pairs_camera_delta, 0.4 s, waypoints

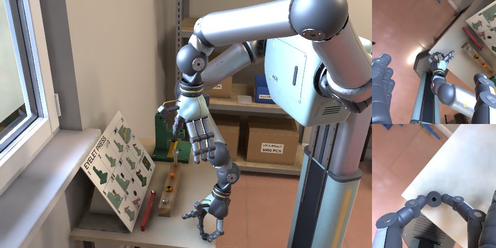R 69 374 1276, -29 92 26, -61 -39 69, 22, tips 0 -21 145, 23 98 133, 0 19 147, -23 99 133. L 10 50 1022, -2 88 47, -50 -41 76, 126, tips 0 76 145, 23 -74 147, 0 -74 147, -23 -74 147. Base. Camera 944, 1 -88 -47

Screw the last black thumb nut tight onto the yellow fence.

R: position x=+0 y=-3 z=-2 grip=-17 thumb thumb_x=+0 thumb_y=+17 thumb_z=-6 index index_x=+0 index_y=-9 index_z=+7 middle middle_x=+0 middle_y=-23 middle_z=-11 ring ring_x=+0 ring_y=-9 ring_z=+7 | L: position x=+0 y=+0 z=+0 rotation rx=-0.1 ry=+0.0 rz=+0.0 | base forward=+0 left=+0 turn_left=+0.0
